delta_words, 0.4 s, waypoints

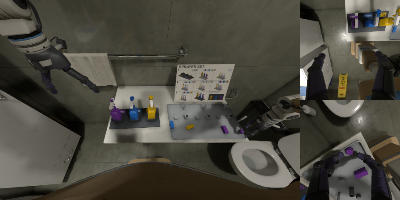R 624 631 240, 0 100 0, -56 0 -83, 33, tips 0 -25 146, 0 25 146. L -269 261 243, 0 100 0, 100 0 3, 126, tips 0 75 146, 0 -74 147. Base. Camera 687, 0 79 61, 100 0 0

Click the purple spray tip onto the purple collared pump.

R left 8 down 17 away 5 ccw 14 open 1t500500500i500500500 L right 0 B500500500
